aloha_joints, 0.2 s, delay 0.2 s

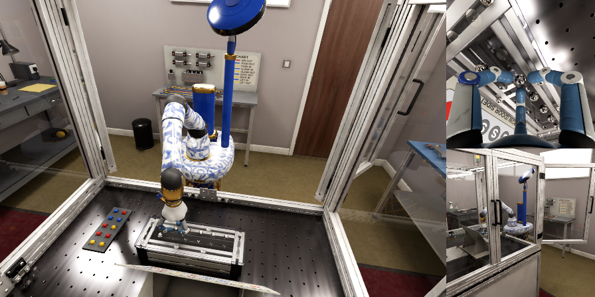R joints 12 43 20 82 -16 58 -102, 600 14 942, 0 0 -100, -41 91 0, 27, tips 0 -22 132, 18 11 132, -18 10 132. Torso joints 554. Base. Camera 1169 209 1682, -85 -5 -52, -9 100 5
[0.206, 0.753, 0.358, 1.431, -0.284, 1.008, -1.776, 0.19, 0.000, -0.022, 0.132, 0.018, 0.011, 0.132, -0.018, 0.010, 0.132, 0.554, 0.000, 0.000, 0.000]

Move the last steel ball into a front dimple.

[0.248, 0.795, 0.358, 1.292, -0.281, 1.103, -1.853, 0.19, 0.000, -0.022, 0.132, 0.018, 0.011, 0.132, -0.018, 0.010, 0.132, 0.554, 0.000, 0.000, 0.000]
